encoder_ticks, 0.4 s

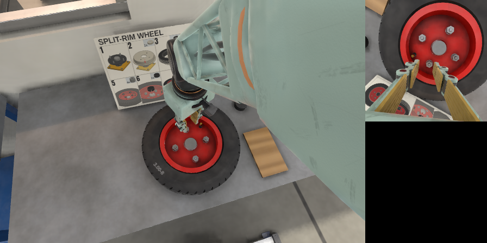R joints 18 27 111 -3 40 158, 687 -221 931, 1 -4 -100, -11 99 -4, 41. Torso joints 6. Base. Camera 450 -39 1575, 35 -23 -91, -52 -85 1
2249,2360,3311,2014,2505,3851,41,6,0,0,2048

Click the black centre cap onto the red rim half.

2286,2345,3300,1905,2490,3538,82,6,0,0,2048
